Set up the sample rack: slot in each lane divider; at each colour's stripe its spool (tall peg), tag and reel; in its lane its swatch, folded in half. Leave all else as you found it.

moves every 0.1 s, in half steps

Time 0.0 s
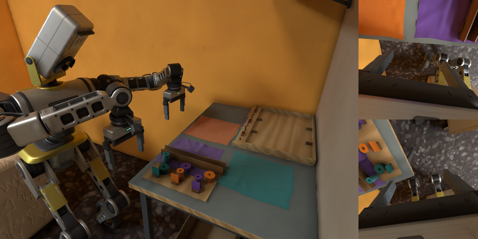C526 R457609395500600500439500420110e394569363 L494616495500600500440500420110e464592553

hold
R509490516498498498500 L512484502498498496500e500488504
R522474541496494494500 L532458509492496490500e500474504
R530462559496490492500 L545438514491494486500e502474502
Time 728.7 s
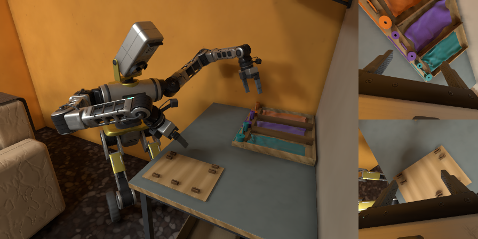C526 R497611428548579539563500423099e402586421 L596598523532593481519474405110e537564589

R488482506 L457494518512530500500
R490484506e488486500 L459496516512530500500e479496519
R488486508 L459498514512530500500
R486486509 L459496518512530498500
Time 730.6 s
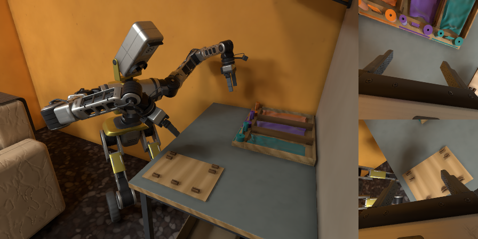C526 R489602432548579539563500423099e395581420 L572595533524596486461496408110e526566600

done
